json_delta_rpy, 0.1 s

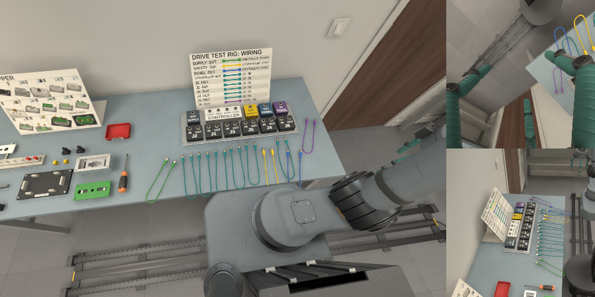R 157 -431 315, 0 0 -100, 0 100 0, 128. Base. Head -8 62. Camera 4 160 908, 46 -7 -88, -14 -99 0

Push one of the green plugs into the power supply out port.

{"arm": {"position": {"x": 6.7, "y": 1.1, "z": -1.0}, "rotation": {"roll": 0.0, "pitch": 0.2, "yaw": 0.5}}}
